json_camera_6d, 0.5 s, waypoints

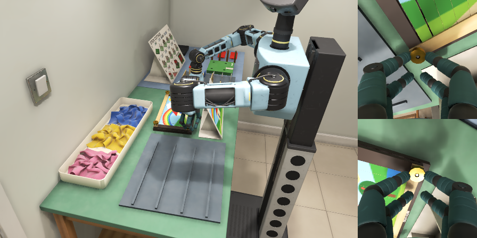R 92 -136 1549, -1 88 48, 99 -7 15, 20, tips 19 -18 131, 19 18 131, -19 13 129, -19 -14 130. L 56 35 1295, 4 86 51, 63 -42 65, 19, tips 19 18 131, 19 -17 131, -19 -13 129, -19 12 130. Base. Camera 798, 2 -83 -56
{"right": {"position": [0.092, -0.136, 1.549], "rotation": [-0.165, -0.478, 0.863, 0.986, -0.072, 0.149], "gripper": 0.020, "thumb": [0.019, -0.018, 0.131], "index": [0.019, 0.018, 0.131], "middle": [-0.019, 0.013, 0.129], "ring": [-0.019, -0.014, 0.130]}, "left": {"position": [0.056, 0.035, 1.295], "rotation": [-0.773, -0.300, 0.559, 0.634, -0.419, 0.651], "gripper": 0.019, "thumb": [0.019, 0.018, 0.131], "index": [0.019, -0.017, 0.131], "middle": [-0.019, -0.013, 0.129], "ring": [-0.019, 0.012, 0.130]}, "base": [0.000, 0.000, 0.000]}

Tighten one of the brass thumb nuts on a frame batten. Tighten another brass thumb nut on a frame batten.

{"right": {"position": [0.074, -0.141, 1.555], "rotation": [0.850, -0.198, 0.489, 0.518, 0.483, -0.706], "gripper": 0.003, "thumb": [0.018, -0.011, 0.128], "index": [0.019, 0.007, 0.128], "middle": [-0.019, 0.006, 0.127], "ring": [-0.019, -0.008, 0.128]}, "left": {"position": [0.038, 0.038, 1.290], "rotation": [0.300, -0.455, 0.839, 0.953, 0.185, -0.240], "gripper": 0.003, "thumb": [0.019, 0.012, 0.129], "index": [0.019, -0.007, 0.127], "middle": [-0.019, -0.011, 0.128], "ring": [-0.019, 0.009, 0.128]}, "base": [0.000, 0.000, 0.000]}
